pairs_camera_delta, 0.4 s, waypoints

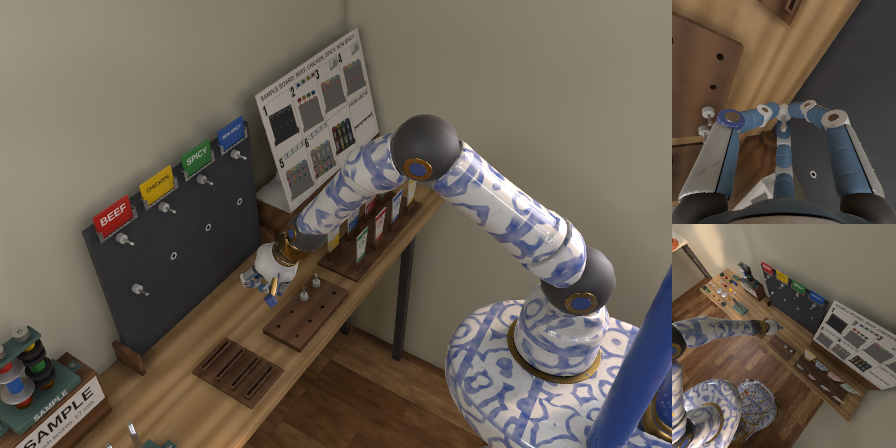R -167 123 1328, -46 44 77, -70 -71 -2, 12, tips 0 -14 147, 12 7 146, -12 7 146. Base. Camera 1088, 0 -76 -65

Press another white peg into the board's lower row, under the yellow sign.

position x=-51 y=-14 z=-26 rotation rx=+14.5 ry=-14.7 rz=+16.8 grip=-12 thumb thumb_x=+0 thumb_y=+12 thumb_z=-6 index index_x=-13 index_y=-8 index_z=-7 middle middle_x=+13 middle_y=-8 middle_z=-8 | base forward=+0 left=+0 turn_left=+0.0
